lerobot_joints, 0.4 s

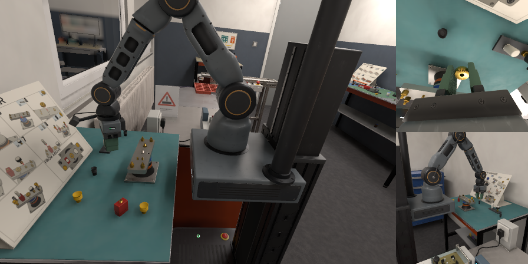R joints 3 31 118 0 30 -30, 457 -18 88, 1 0 -100, 45 -89 1, 26. Torso joints 552. Base. Camera 234 634 480, -10 -89 -44, -99 6 10
{"j1.pos": 2.6, "j2.pos": 31.1, "j3.pos": 118.0, "j4.pos": -0.1, "j5.pos": 30.4, "j6.pos": -29.5, "grip.pos": 28, "t1.pos": 552.3, "forward.pos": 0.0, "left.pos": 0.0, "turn_left.pos": 0.0}

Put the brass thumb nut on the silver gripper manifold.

{"j1.pos": -1.6, "j2.pos": 13.4, "j3.pos": 137.3, "j4.pos": 0.0, "j5.pos": 29.2, "j6.pos": -59.5, "grip.pos": 0, "t1.pos": 552.3, "forward.pos": 0.0, "left.pos": 0.0, "turn_left.pos": 0.0}
